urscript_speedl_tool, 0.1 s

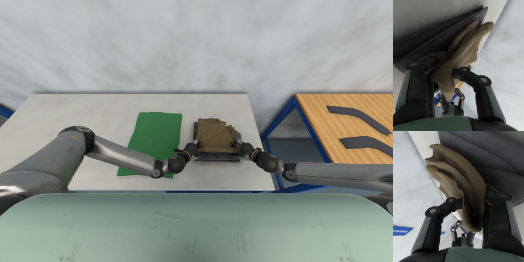R 203 680 333, -47 57 67, 1 76 -65, 0, tips 0 8 129, 23 30 147, 0 24 151, -23 25 148. L 20 676 332, 46 56 68, -1 -77 64, 0, tips 0 -10 126, 23 -30 147, 0 -24 150, -23 -24 148. Base. Head 0 58. Camera 1564, 0 85 53, 100 0 0

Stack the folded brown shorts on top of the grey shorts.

speedl(in_tool([-0.004, 0.010, -0.006, 0.02, -0.03, -0.03]), a=5) # right
rq_move(255) # right
set_thumb([0.000, 0.000, 0.000]) # right
set_index([0.000, 0.000, 0.000]) # right
set_middle([0.000, 0.000, 0.000]) # right
set_ring([0.000, 0.000, 0.000]) # right
speedl(in_tool([-0.004, -0.009, -0.010, -0.02, 0.01, 0.01]), a=5) # left
rq_move(255) # left
set_thumb([0.000, 0.000, 0.000]) # left
set_index([0.000, 0.000, 0.000]) # left
set_middle([0.000, 0.000, 0.000]) # left
set_ring([0.000, 0.000, 0.000]) # left
set_base([0.000, 0.000, 0.00])
set_head([0.00, 0.00])
